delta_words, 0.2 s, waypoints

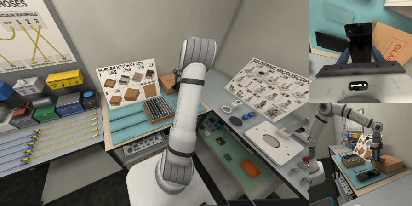R 203 491 674, 0 100 0, -71 0 70, 67. Base. Head -23 46. Camera 612, 0 72 69, 100 0 0

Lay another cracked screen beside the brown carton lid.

R left 12 away 13 cw 10 close 6
